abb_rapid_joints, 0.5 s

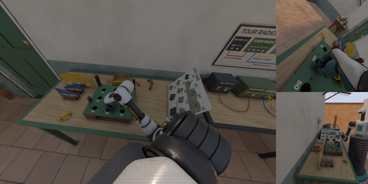R joints 9 14 126 36 -95 -26, 435 -199 108, 6 0 -100, 73 68 4, 1, tips 16 37 124, 24 53 125, 7 52 126, -10 43 56, -22 41 51. Torso joints 326. Base. Head -46 46. Camera 71 -61 665, 45 -50 -74, -72 -70 3
MoveAbsJ [9.0,13.6,125.7,36.2,-94.8,-25.9], vmax, fine, tool0;
g_MoveTo 0.8;
Set_thumb [15.5,36.8,124.5];
Set_index [24.3,53.4,125.4];
Set_middle [7.1,52.0,125.6];
Set_ring [-10.3,43.2,56.1];
Set_little [-22.0,41.4,50.9];
Set_torso [326.1];
Set_base [0.0,0.0,0.0];
Set_head [-45.8,45.9];

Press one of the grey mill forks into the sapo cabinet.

MoveAbsJ [9.3,14.8,125.5,38.0,-94.8,-24.6], vmax, fine, tool0;
g_MoveTo 0.0;
Set_thumb [15.9,54.1,118.4];
Set_index [22.5,46.5,122.9];
Set_middle [5.4,41.2,119.8];
Set_ring [-10.7,42.7,55.6];
Set_little [-21.3,40.6,51.6];
Set_base [0.0,-0.1,0.0];
